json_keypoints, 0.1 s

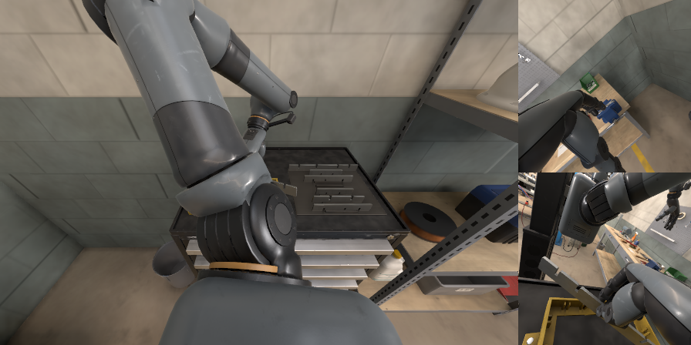R 107 -477 107, -6 21 -98, 43 89 17, 0, tips 16 39 123, 24 54 125, 6 53 124, -14 42 56. L 498 -41 337, 0 0 -100, -100 0 0, 96, tips 17 13 122, 29 -106 123, 6 -107 125, -18 -107 121. Head -85 39. Camera 58 -86 437, 7 -77 -63, -100 -9 0
{"right": {"points": [114.3, -502.8, 224.2, 103.0, -486.2, 105.4, 111.6, -468.4, 108.8], "thumb": [16.1, 38.7, 122.9], "index": [24.1, 53.9, 125.1], "middle": [5.6, 53.3, 124.2], "ring": [-13.5, 42.2, 56.4]}, "left": {"points": [498.5, -41.3, 457.4, 440.5, -41.3, 337.4, 556.5, -41.3, 337.4], "thumb": [16.8, 12.6, 122.0], "index": [29.1, -106.0, 123.5], "middle": [5.6, -106.9, 124.6], "ring": [-18.0, -107.0, 121.0]}, "head": [-1.481, 0.679]}

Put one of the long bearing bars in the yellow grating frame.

{"right": {"points": [116.1, -501.2, 225.0, 105.1, -485.3, 106.1, 113.5, -467.1, 109.5], "thumb": [22.1, 73.4, 103.7], "index": [22.1, 32.9, 115.1], "middle": [5.6, 36.4, 114.2], "ring": [-13.4, 42.3, 56.3]}, "left": {"points": [498.5, -40.9, 457.4, 440.5, -41.0, 337.4, 556.5, -40.8, 337.4]}}
